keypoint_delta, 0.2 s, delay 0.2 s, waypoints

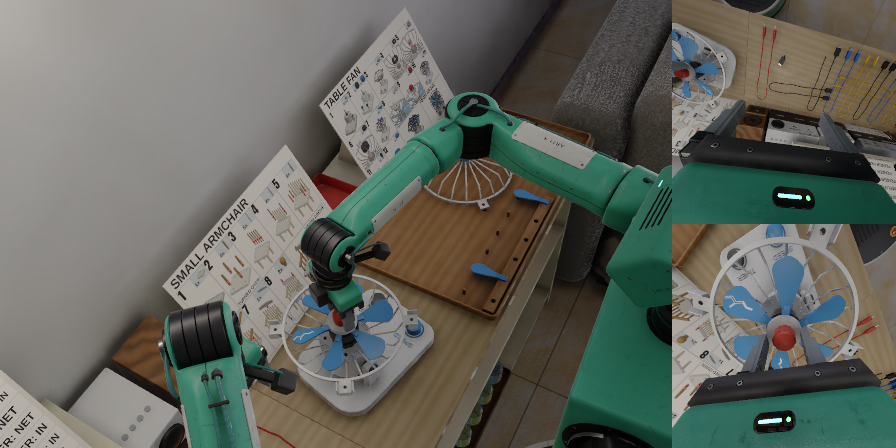R -106 1112 713, 0 100 0, 52 0 -86, 47. L -223 893 420, 0 100 0, -48 0 -88, 110. Base. Camera 1322, -8 76 64, 99 10 0

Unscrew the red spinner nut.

R500501499504500497499501505 L500500500499500500499501500 B500501500
